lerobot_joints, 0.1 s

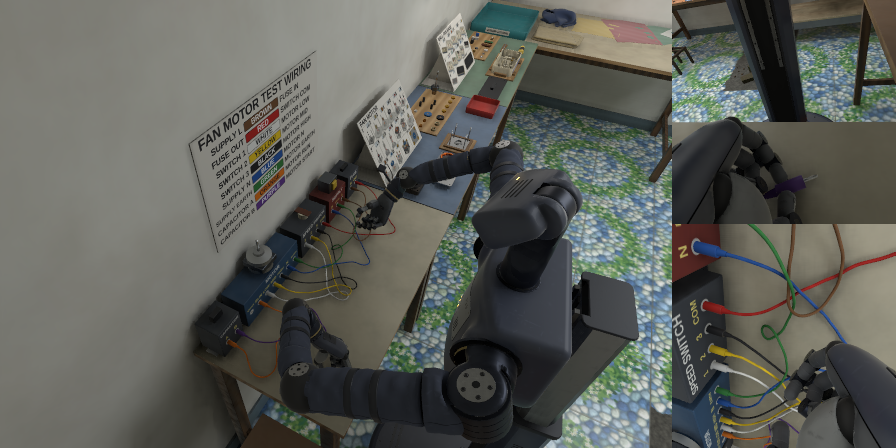R joints 41 87 -69 95 -39 38 -85, 497 -389 146, 58 81 -8, -1 -9 -100, 11, tips 17 29 106, 17 65 108, 7 44 74, -10 41 66, -21 38 59. L joints 72 11 -109 70 115 -91 -95, 387 85 12, -14 39 -91, 94 34 0, 1, tips 18 -34 107, 19 -56 108, 7 -44 67, -10 -41 59, -21 -41 54. Torso joints 730. Camera 188 613 1166, 25 -67 -70, -93 -36 1
{"right_j1.pos": 41.0, "right_j2.pos": 87.1, "right_j3.pos": -68.6, "right_j4.pos": 95.4, "right_j5.pos": -38.5, "right_j6.pos": 38.3, "right_j7.pos": -85.4, "right_grip.pos": 11, "right_thumb_x.pos": 17.4, "right_thumb_y.pos": 28.5, "right_thumb_z.pos": 106.1, "right_index_x.pos": 17.4, "right_index_y.pos": 65.4, "right_index_z.pos": 108.0, "right_middle_x.pos": 6.5, "right_middle_y.pos": 43.5, "right_middle_z.pos": 73.9, "right_ring_x.pos": -9.8, "right_ring_y.pos": 40.6, "right_ring_z.pos": 66.1, "right_little_x.pos": -21.4, "right_little_y.pos": 38.5, "right_little_z.pos": 59.1, "left_j1.pos": 72.5, "left_j2.pos": 11.2, "left_j3.pos": -109.3, "left_j4.pos": 70.2, "left_j5.pos": 114.5, "left_j6.pos": -91.4, "left_j7.pos": -95.4, "left_grip.pos": 1, "left_thumb_x.pos": 18.0, "left_thumb_y.pos": -33.9, "left_thumb_z.pos": 106.5, "left_index_x.pos": 18.5, "left_index_y.pos": -56.3, "left_index_z.pos": 107.8, "left_middle_x.pos": 6.7, "left_middle_y.pos": -43.6, "left_middle_z.pos": 67.0, "left_ring_x.pos": -10.1, "left_ring_y.pos": -41.3, "left_ring_z.pos": 59.5, "left_little_x.pos": -21.1, "left_little_y.pos": -40.7, "left_little_z.pos": 53.6, "t1.pos": 729.6}

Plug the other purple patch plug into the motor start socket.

{"right_j1.pos": 41.0, "right_j2.pos": 87.1, "right_j3.pos": -68.6, "right_j4.pos": 95.5, "right_j5.pos": -38.6, "right_j6.pos": 38.3, "right_j7.pos": -85.4, "right_grip.pos": 11, "right_thumb_x.pos": 17.5, "right_thumb_y.pos": 28.5, "right_thumb_z.pos": 106.1, "right_index_x.pos": 17.3, "right_index_y.pos": 65.2, "right_index_z.pos": 108.0, "right_middle_x.pos": 5.7, "right_middle_y.pos": 43.2, "right_middle_z.pos": 73.4, "right_ring_x.pos": -9.8, "right_ring_y.pos": 40.6, "right_ring_z.pos": 66.1, "right_little_x.pos": -21.2, "right_little_y.pos": 38.5, "right_little_z.pos": 59.2, "left_j1.pos": 72.8, "left_j2.pos": 12.6, "left_j3.pos": -107.9, "left_j4.pos": 70.5, "left_j5.pos": 116.2, "left_j6.pos": -90.9, "left_j7.pos": -91.8, "left_grip.pos": 0, "left_thumb_x.pos": 18.0, "left_thumb_y.pos": -36.5, "left_thumb_z.pos": 105.3, "left_index_x.pos": 18.7, "left_index_y.pos": -53.2, "left_index_z.pos": 106.1, "left_middle_x.pos": 6.7, "left_middle_y.pos": -43.9, "left_middle_z.pos": 66.9, "left_ring_x.pos": -10.3, "left_ring_y.pos": -41.7, "left_ring_z.pos": 59.0, "left_little_x.pos": -20.7, "left_little_y.pos": -40.7, "left_little_z.pos": 53.6, "t1.pos": 729.7}
